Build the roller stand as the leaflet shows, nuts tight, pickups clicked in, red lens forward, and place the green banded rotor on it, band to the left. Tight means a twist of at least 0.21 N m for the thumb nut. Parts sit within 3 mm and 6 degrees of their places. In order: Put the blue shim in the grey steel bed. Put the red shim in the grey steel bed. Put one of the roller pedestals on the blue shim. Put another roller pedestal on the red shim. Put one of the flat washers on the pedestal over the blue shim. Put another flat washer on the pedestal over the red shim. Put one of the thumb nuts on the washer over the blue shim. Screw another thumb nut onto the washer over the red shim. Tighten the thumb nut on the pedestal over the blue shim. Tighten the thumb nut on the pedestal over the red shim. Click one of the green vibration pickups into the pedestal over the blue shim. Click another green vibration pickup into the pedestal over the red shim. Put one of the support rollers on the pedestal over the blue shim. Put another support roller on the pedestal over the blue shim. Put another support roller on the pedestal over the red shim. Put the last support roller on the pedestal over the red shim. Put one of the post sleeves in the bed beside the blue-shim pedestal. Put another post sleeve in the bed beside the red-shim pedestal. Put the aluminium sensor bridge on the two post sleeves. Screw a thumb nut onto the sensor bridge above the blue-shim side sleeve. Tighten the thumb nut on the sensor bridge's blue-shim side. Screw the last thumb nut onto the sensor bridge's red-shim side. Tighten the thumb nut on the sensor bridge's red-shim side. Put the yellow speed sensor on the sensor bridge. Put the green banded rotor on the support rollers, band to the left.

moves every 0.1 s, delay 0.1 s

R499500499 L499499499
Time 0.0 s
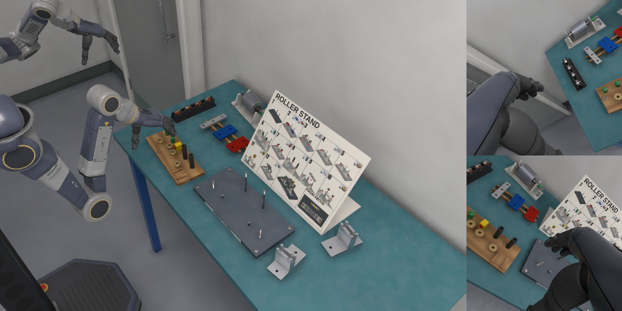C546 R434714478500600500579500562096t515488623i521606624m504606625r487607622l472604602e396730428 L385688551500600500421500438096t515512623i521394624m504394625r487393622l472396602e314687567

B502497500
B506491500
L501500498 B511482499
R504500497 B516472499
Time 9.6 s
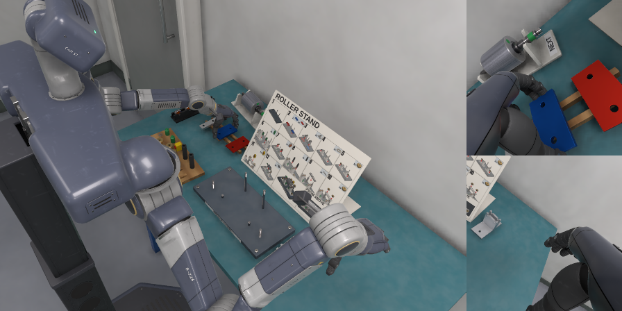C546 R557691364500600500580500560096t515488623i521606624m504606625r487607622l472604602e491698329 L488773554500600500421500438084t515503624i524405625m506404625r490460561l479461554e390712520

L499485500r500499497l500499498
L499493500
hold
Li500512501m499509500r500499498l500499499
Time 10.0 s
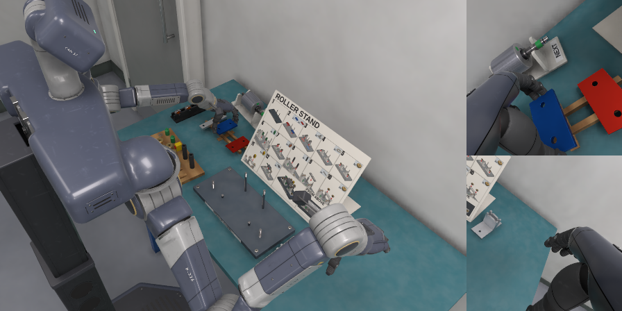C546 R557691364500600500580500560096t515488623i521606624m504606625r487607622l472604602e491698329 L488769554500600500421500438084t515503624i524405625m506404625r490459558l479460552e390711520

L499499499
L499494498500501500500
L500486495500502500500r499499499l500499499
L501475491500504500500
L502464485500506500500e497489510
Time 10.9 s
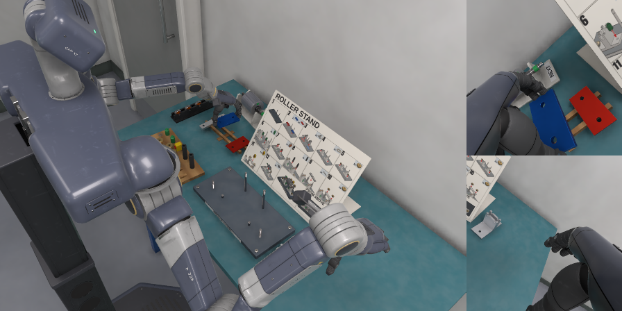C546 R557691364500600500580500560096t515488623i521606624m504606625r487607622l472604602e491698329 L491750541501600500412501453084t515503624i524405625m506404625r489458556l478458551e389706525

L510495452500519500500e508499501
L510498452500519500500e510500501
L509499451499518500500e512499501
L509499451499518500500
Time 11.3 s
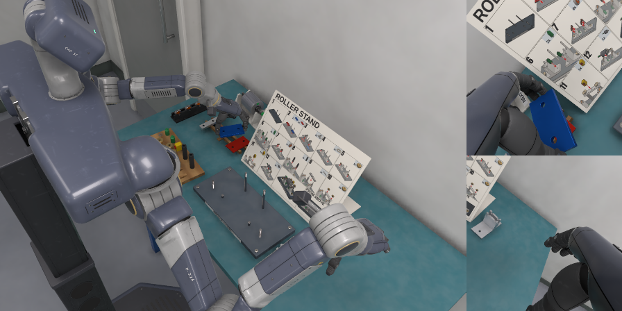C546 R557691364500600500580500560096t515488623i521606624m504606625r487607622l472604602e491698329 L495748520500600500402500480084t515503624i524405625m506404625r489458556l478458551e392706525

L509499452499519500500
L509500452499519500500
L510500452500518499500e521497500
L510499451500518499500e524495499
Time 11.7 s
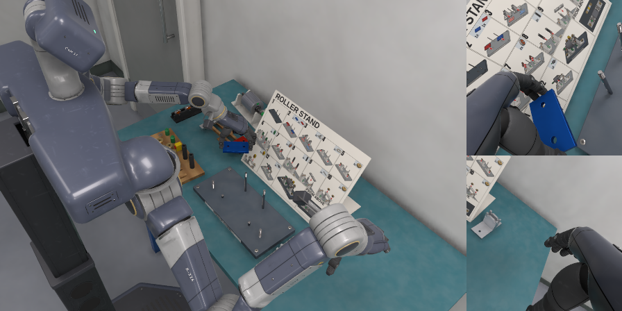C546 R557691364500600500580500560096t515488623i521606624m504606625r487607622l472604602e491698329 L500748496500600500401500511084t515503624i524405625m506404625r489458556l478458551e400705525

L509498452499519500500e526495498
L509499452499519500500e528495496
L509500452500518500500e530495494
L509499452500518499500e531495491
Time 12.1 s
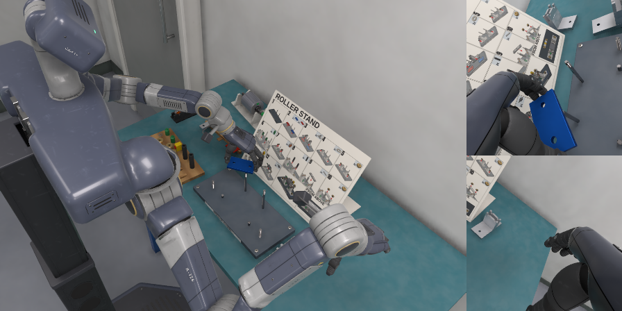C546 R557691364500600500580500560096t515488623i521606624m504606625r487607622l472604602e491698329 L504748477500600499407500536084t515503624i524405625m506404625r489458556l478458551e413703523

L509499452499518499500e532495489
L509498452499519500500e533494486
L509500452499519500500e534494483
L509503452500518499500e534494480
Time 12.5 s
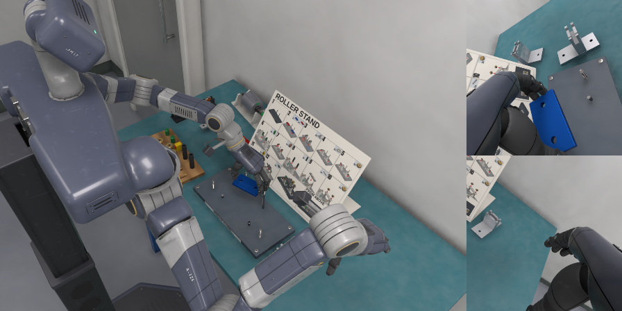C546 R557691363500600500580500560096t515488623i521606624m504606625r487607622l472604602e491698329 L509748453499600499423500563084t515503624i524405625m506404625r489458556l478458551e427700517

L508511456500516499500
L506523464499514500500
L503529476499510500500
L500526490
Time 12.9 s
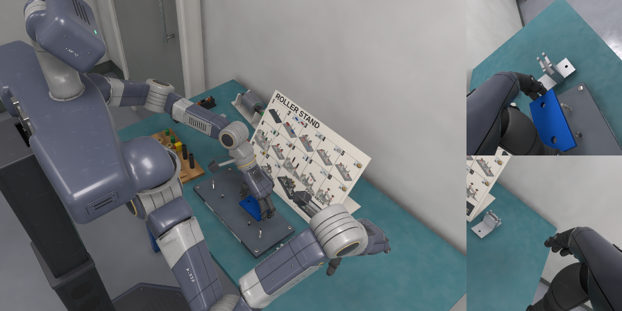C546 R557691363500600500580500560096t515488623i521606624m504606625r487607622l472604602e491698329 L512755438499600499436500577084t515503624i524405625m506404625r489458556l478458551e437701507

L499517499
L498508501
hold
hold
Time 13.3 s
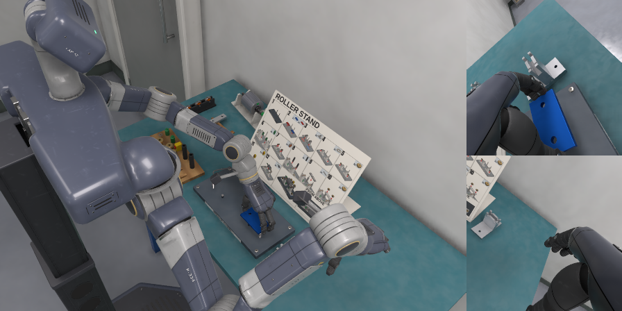C546 R557691364500600500580500561096t515488623i521606624m504606625r487607622l472604602e491698329 L513762437499600499438500578084t515503624i524405625m506404625r489458556l478458551e436704505

hold
L498502500500500499500
L497505500500500498500
L497507500
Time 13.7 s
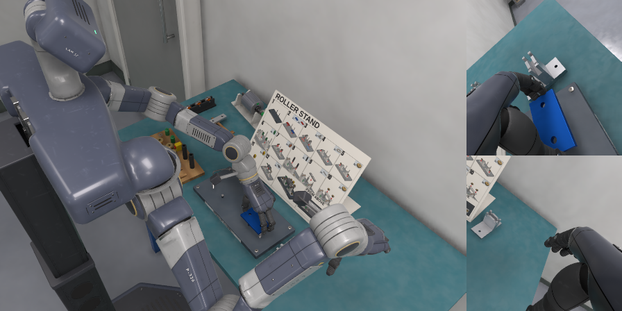C546 R557691363500600500580500560096t515488623i521606624m504606625r487607622l472604602e491698329 L513763437500600499438501578084t515503624i524405625m506404625r489458556l478458551e436704505

L498508501
L499509501
L499507500e501500498
L498504500e502499500
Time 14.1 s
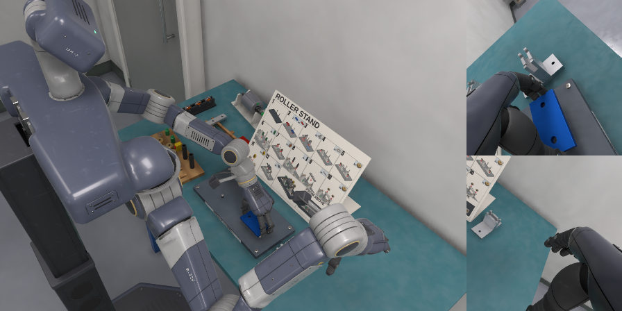C546 R557691364500600500580500561096t515488623i521606624m504606625r487607622l472604602e491698329 L512767437501600499438501578084t515503624i524405625m506404625r489458556l478458551e435706504

hold
hold
hold
hold
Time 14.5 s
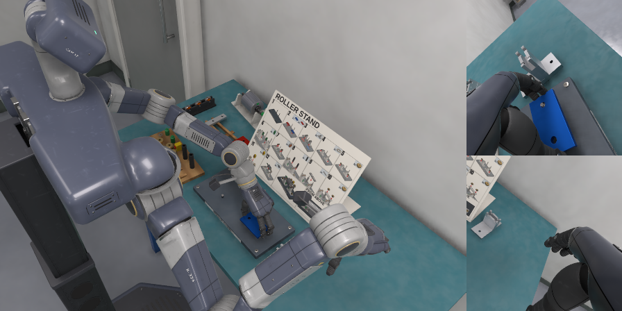C546 R557691364500600500580500560096t515488623i521606624m504606625r487607622l472604602e491698329 L512767437501600499438501578084t515503624i524405625m506404625r489458556l478458551e435706505

hold
L499503500
L499507500
L498510499
L498510500
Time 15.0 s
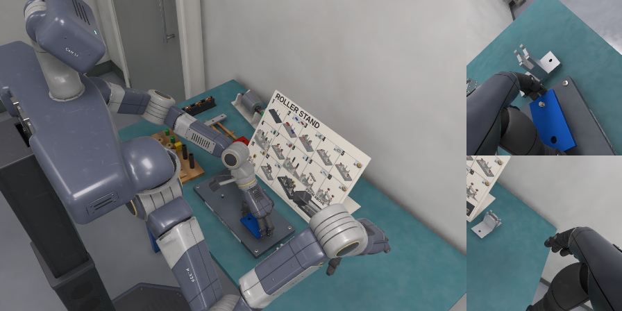C546 R557691363500600500580500560096t515488623i521606624m504606625r487607622l472604602e491698329 L512770437501600499438501578084t515503624i524405625m506404625r489458556l478458551e435707503

L499509501
L499508500
L498505500
L498501500
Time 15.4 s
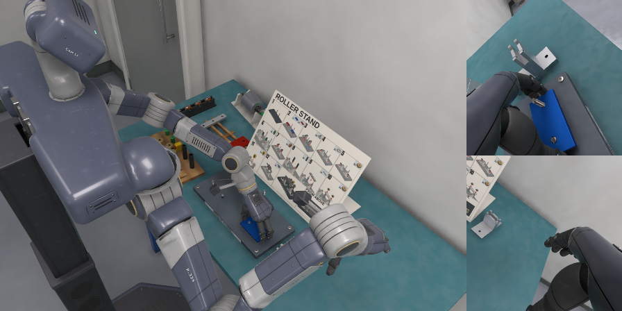C546 R557691363500600500580500560096t515488623i521606624m504606625r487607622l472604602e491698329 L512774437501600499438501578084t515503624i524405625m506404625r489458556l478458551e435708502

hold
hold
Lt500490501i499506500m500505500
Lt501500500i500501500m500501500
Lt500501500i500498500m500498500
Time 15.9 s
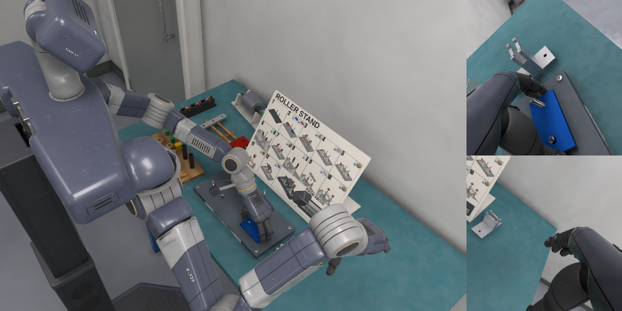C546 R557691363500600500580500560096t515488623i521606624m504606625r487607622l472604602e491698329 L512774437501600499438502578086t515505624i524404625m506403625r489458556l478458551e435708502

Lt500502500i500497500m500497500
Lt500503500i500496500m500496500
Lt500506499i500495500m500493500r500501502l500501501
Li500496500m500493500r501503503l500500503
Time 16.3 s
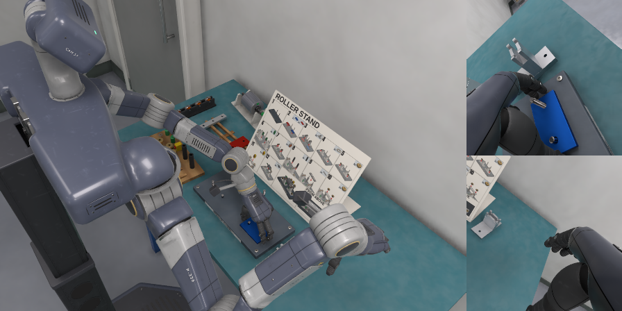C546 R557691363500600500580500560096t515488623i521606624m504606625r487607622l472604602e491698329 L512774437501600499438502578096t515510623i524398625m506397625r490458557l478459552e435708502

Li500496500r500501506l500501503
Lr500501504l501502506
hold
Lr500500502l500500503
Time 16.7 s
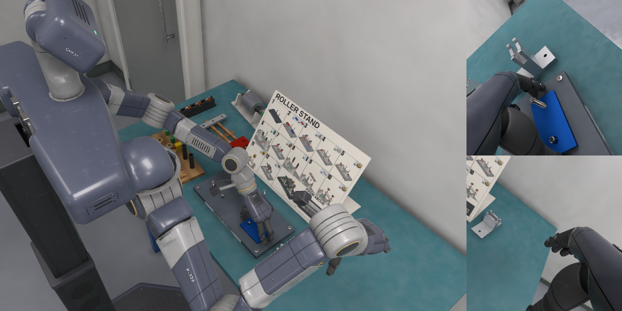C546 R557691363500600500580500560096t515488623i521606624m504606625r487607622l472604602e491698329 L512774437501600499438501578096t515512623i524397625m506394625r490460563l478460558e435708502

Lr500500502l500500502
Lr500500502
Lr500500502
Lr500500502l501500501
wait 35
L499495500
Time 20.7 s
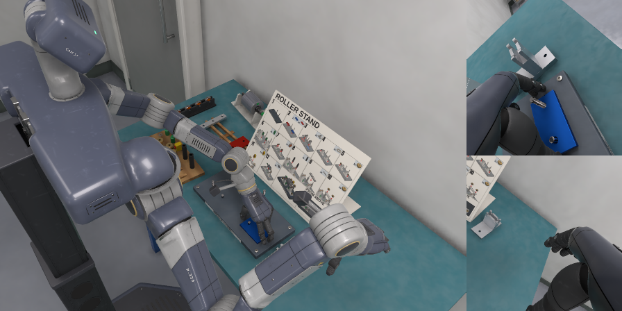C546 R557691363500600500580500560096t515488623i521606624m504606625r487607622l472604602e491698329 L512774437501600499438501578096t515512623i524397625m506394625r490460566l479461560e435708502

L499486500
L497474502500499500500
L495463505500497500500e499487515
L492455509500496500500e497484520
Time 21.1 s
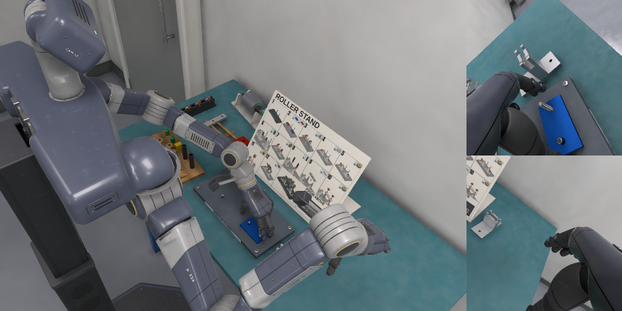C546 R557691363500600500580500560096t515488623i521606624m504606625r487607622l472604602e491698329 L512764438501600499436502577096t515512623i524397625m506394625r490460566l479461560e434705506

L489452514500494500500e493485522
L486456522500490500500e487488523
L485466531500486500500
L484479537500483501500
